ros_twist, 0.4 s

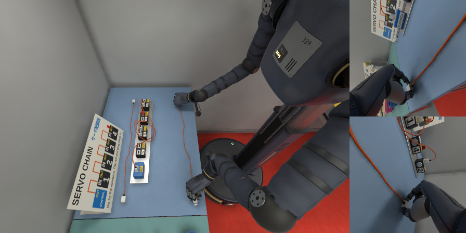R 406 -298 734, 2 -58 -82, 100 3 1, 6, tips 15 31 124, 16 60 126, 6 44 69, -9 40 61, -20 39 55. L 394 279 734, -2 57 -82, -100 -3 0, 5, tips 15 -33 124, 16 -61 126, 6 -44 69, -10 -40 61, -21 -40 55. Base. Camera 517 409 1560, -7 -59 -81, -100 9 2

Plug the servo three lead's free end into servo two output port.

right_twist: {linear: {x: 0.002, y: 0.001, z: 0.053}, angular: {x: 0.04, y: -0.03, z: -0.07}}
right_gripper: {position: 0.000}
right_thumb: {thumb_x: 0.000, thumb_y: -0.003, thumb_z: 0.001}
right_index: {index_x: -0.001, index_y: 0.003, index_z: 0.001}
right_middle: {middle_x: 0.000, middle_y: 0.001, middle_z: -0.010}
right_ring: {ring_x: -0.001, ring_y: 0.001, ring_z: -0.006}
right_little: {little_x: -0.001, little_y: 0.001, little_z: -0.007}
left_twist: {linear: {x: 0.002, y: -0.003, z: 0.051}, angular: {x: -0.02, y: -0.03, z: 0.04}}
left_gripper: {position: 0.000}
left_thumb: {thumb_x: -0.001, thumb_y: 0.005, thumb_z: 0.001}
left_index: {index_x: 0.000, index_y: 0.000, index_z: 0.000}
left_middle: {middle_x: 0.000, middle_y: -0.001, middle_z: -0.011}
left_ring: {ring_x: 0.000, ring_y: -0.001, ring_z: -0.006}
left_little: {little_x: -0.002, little_y: -0.001, little_z: -0.007}
cmd_vel: {linear: {x: 0.000, y: 0.000}, angular: {z: 0.000}}
